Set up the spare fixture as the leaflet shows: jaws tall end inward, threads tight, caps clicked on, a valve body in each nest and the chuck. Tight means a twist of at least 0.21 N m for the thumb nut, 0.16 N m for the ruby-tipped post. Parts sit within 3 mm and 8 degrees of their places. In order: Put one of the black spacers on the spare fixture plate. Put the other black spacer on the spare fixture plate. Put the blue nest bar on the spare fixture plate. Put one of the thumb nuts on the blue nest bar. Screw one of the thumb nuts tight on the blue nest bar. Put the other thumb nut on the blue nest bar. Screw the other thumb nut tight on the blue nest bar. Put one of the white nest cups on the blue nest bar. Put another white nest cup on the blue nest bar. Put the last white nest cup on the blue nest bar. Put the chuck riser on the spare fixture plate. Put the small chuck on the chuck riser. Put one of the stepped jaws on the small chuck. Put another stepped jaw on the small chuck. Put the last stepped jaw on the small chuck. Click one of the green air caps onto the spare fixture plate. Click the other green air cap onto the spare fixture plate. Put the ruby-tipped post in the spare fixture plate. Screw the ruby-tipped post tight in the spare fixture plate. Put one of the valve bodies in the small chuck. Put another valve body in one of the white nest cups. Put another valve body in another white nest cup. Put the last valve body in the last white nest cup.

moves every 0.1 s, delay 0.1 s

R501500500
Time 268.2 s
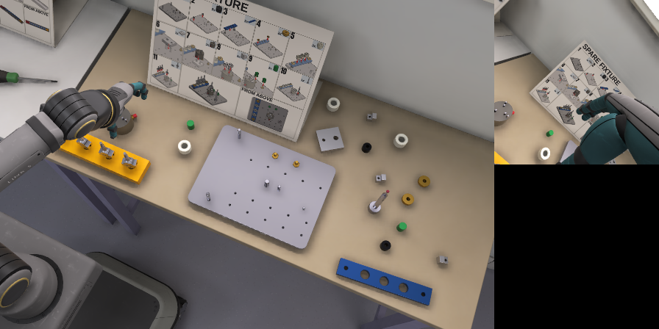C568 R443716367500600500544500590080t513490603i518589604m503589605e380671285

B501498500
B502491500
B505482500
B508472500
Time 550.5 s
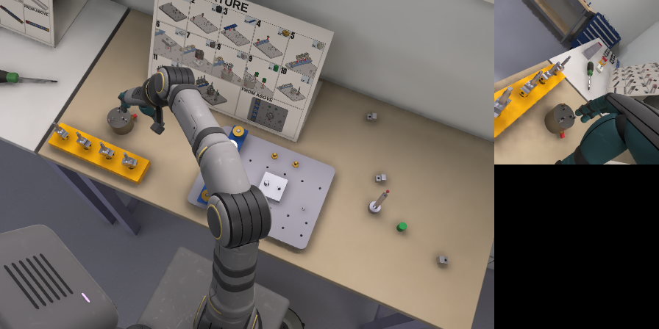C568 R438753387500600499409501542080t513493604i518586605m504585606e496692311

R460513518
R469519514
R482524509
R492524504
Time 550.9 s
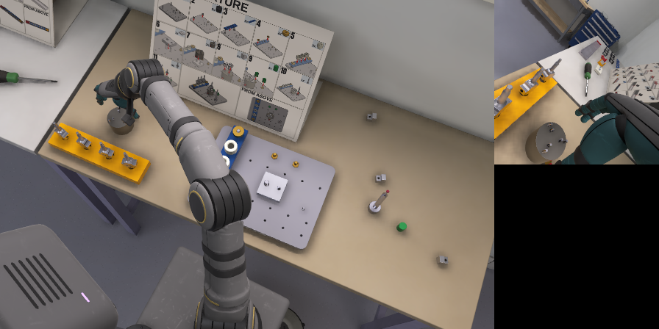C568 R426756392500600499410501543080t513493604i518586605m504585606e490698317

R498521501
R500516500
R501510500
hold
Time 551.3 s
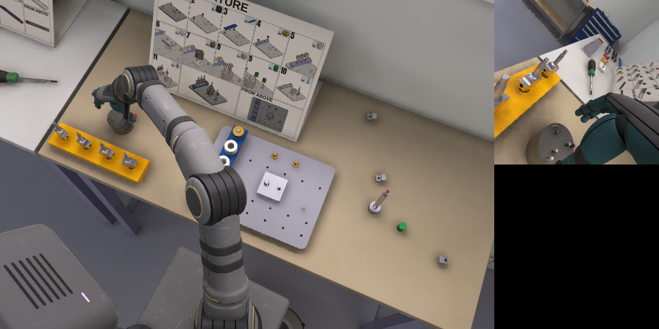C568 R424764393500600500410500544080t513493604i518586605m504585606e489700320

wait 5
R502499500
hold
hold
R501502500
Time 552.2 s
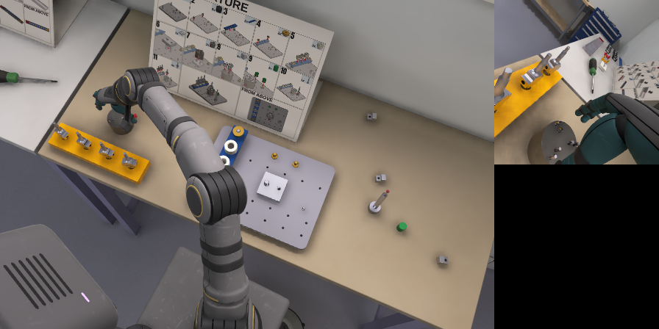C568 R424765393500600500410500544080t513493604i518586605m504585606e489701320

R501505500500501501500
R501509500
R501512499
R501513499
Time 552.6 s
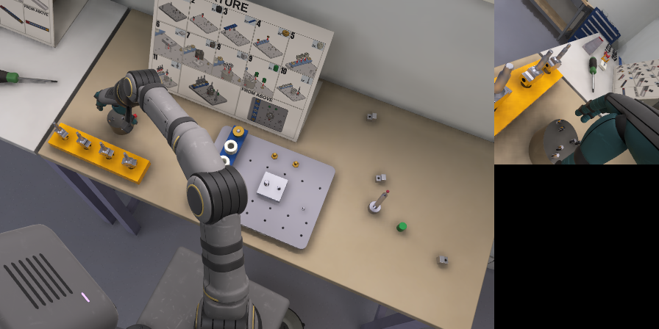C568 R424767393500600500410500544080t513493604i518586605m504585606e490701320

R501512499
R501510500
R501508500
R501507500
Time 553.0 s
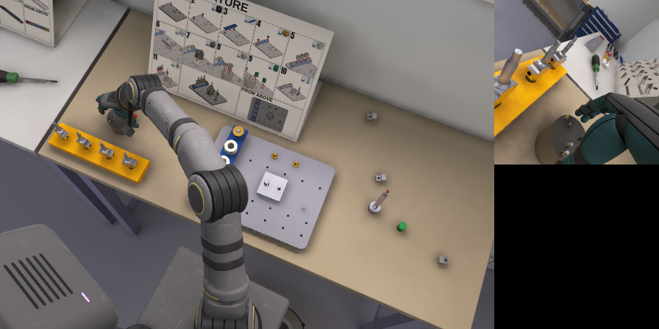C568 R424771393500600500410500544080t513493604i518586605m504585606e490702321

R501505500
hold
hold
hold
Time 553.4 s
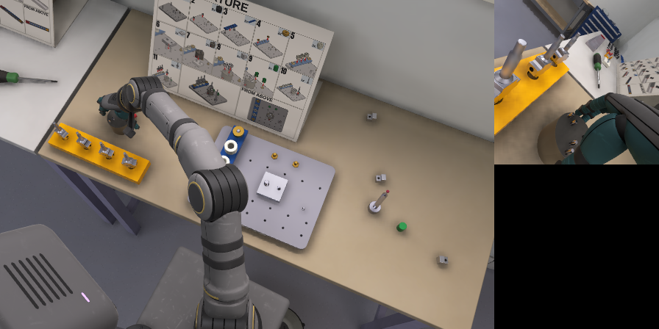C568 R424773393500600500410500544080t513493604i518586605m504585606e490703321

Rt501506501i500498500m500494500
Rt502515501i500494501m500484500
Rt502516501i500493501
Rt502515499i500492500
Rt501510499i500494500m500496499
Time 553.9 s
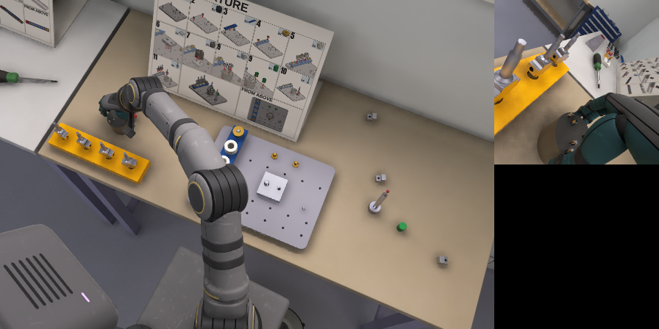C568 R424773393500600500410500544057t515506606i518579606m504572606e490703321

Rt502515497i500494499m500493498
Rt502519496i500494500m500490498
Rt502521495i500493499m500487497
Rt501521496i500490499m500484497
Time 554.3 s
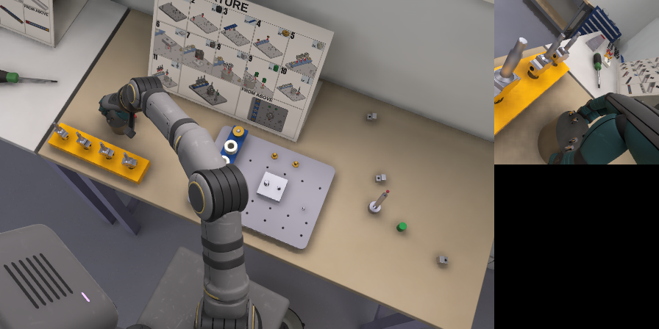C568 R424773393500600500410500544051t517509604i518575606m503572605e490703321

Ri499489499m501482496
R501498499
hold
hold
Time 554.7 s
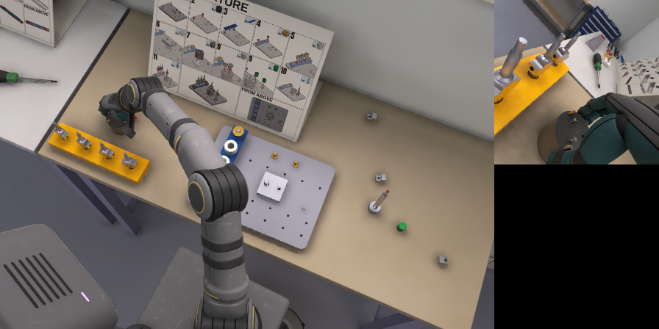C568 R424773393500600500410500544051t519508604i517573605m503570605e490703321

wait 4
R501497499
hold
hold
R501496500
R501495500
R501492500
R501490499
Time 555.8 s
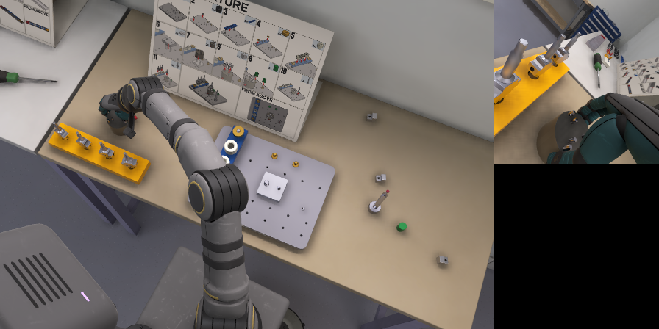C568 R424773393500600500410500544051t519508604i517573605m503570605e490702321

R501488499
R501487499
R500487499
hold
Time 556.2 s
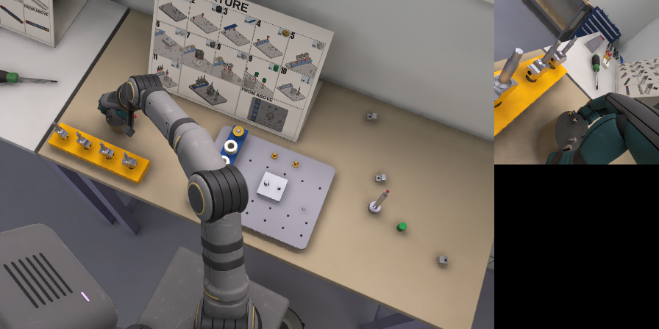C568 R424770393500600500410500544051t519508604i517573605m503570605e490702321

R500494499
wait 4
R501498500
hold
hold
hold
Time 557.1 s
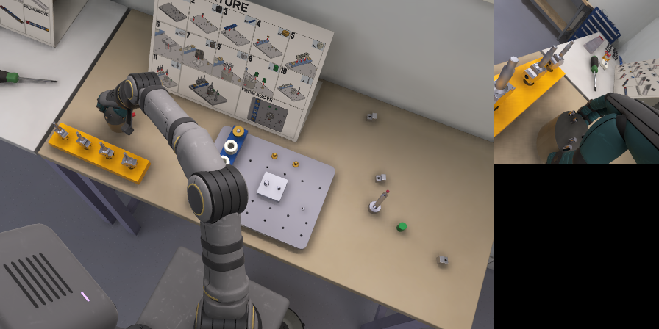C568 R424769393500600500410500544051t519508604i517573605m503570605e490701320

R502494499500501500500
R503489499500502500500
R504482498500503500500
R506476498500504500500
R508470497500507500500
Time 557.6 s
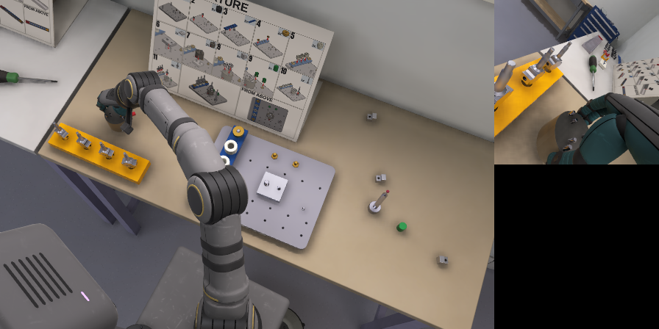C568 R424767393500600500411500546051t519508604i517573605m503570605e490700319

R511465496500509500500
R516465493500513500500
R522467491500517500500
R527475488500521500500
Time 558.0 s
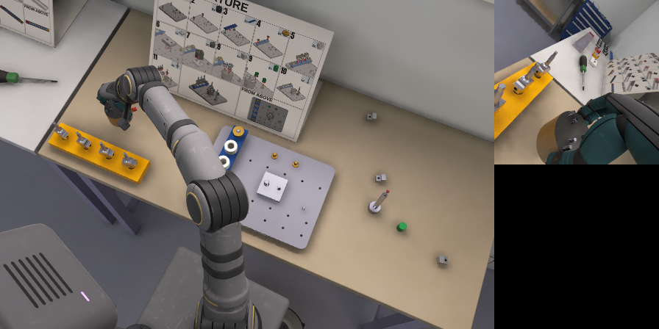C568 R427757392500600500416500554051t519508604i517573605m503570605e490695314

R530482487500524501500
R532490486500525501500
R532494486500525500500
R533496485500524500500
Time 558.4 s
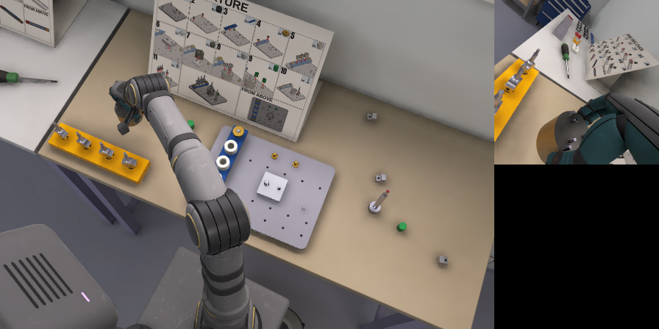C568 R436751388499600500431499573050t519508604i517573605m503570605e491687303

R533497485499524500500
R534497485499525500500
R534497485499525500500
R533496485500525500500
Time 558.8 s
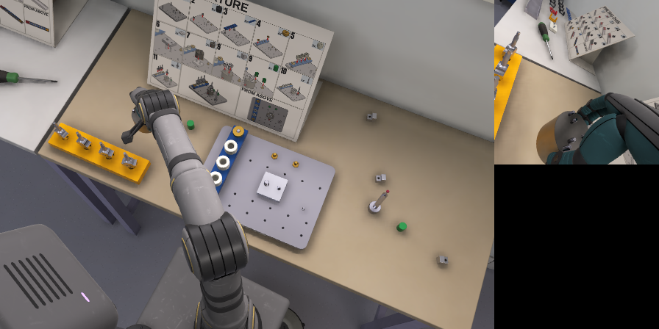C568 R446751384499600500454500589050t519508604i517573605m503570605e490682292

R533496484500524500500
R533496484500524499500
R534496485500525499500
R533496485500525499500
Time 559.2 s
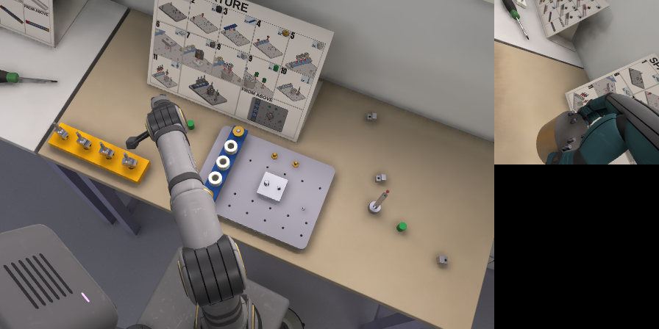C568 R457751379499600500480500598050t519508604i517573605m503570605e490680283

R533496485500525500500
R533496484500525500500
R534496485500525500500
R534496485499525500500
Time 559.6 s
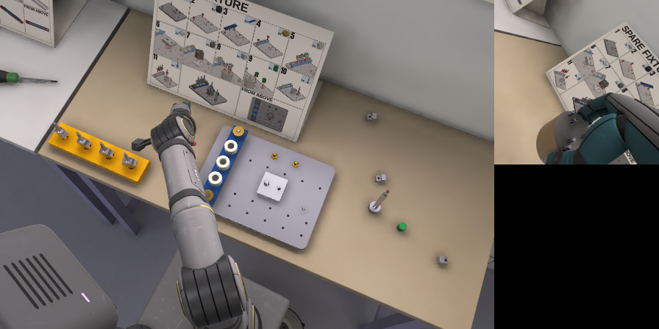C568 R469750373499600501512500599050t519508604i517573605m503570605e490679274

R534497485499525500500
R533497485500525500500
R533497485500525500500
R533497485500525500500
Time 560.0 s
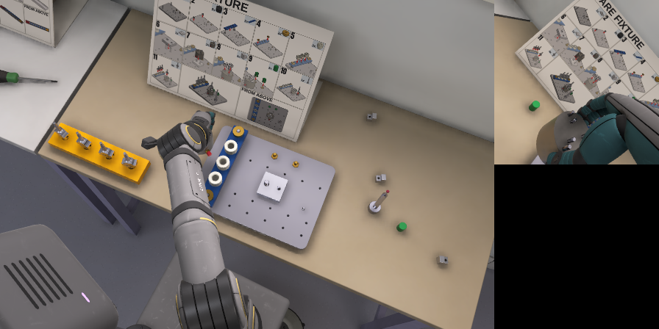C568 R478750369499600500535500594050t519508604i517573605m503570605e490679271

R532497485499524500500
R532497485500524499500
R533497484500524499500
R534498484500525499500
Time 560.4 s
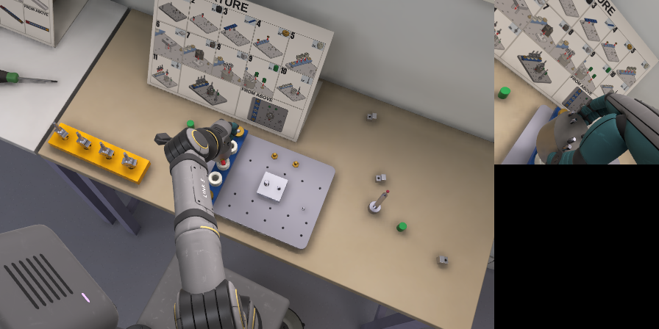C568 R488749364499600500560500580050t519508604i517573605m503570605e489679267

R535499483500525500500
R536501482499525500500
R538504480499525500500
R539506479500524500500
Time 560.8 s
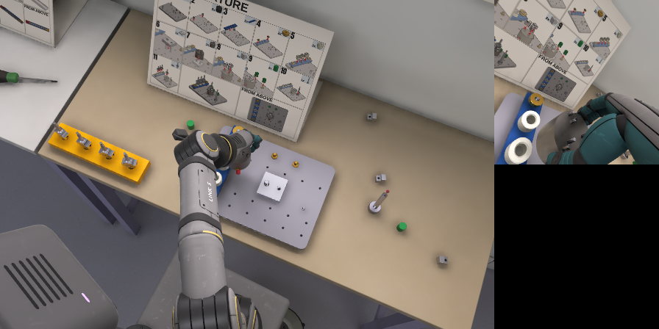C568 R501750358500600500582500558050t519508604i517573605m503570605e489679266

R538508479500522500500
R536509480500520500500
R531510482500518500500
R524513486500513500500
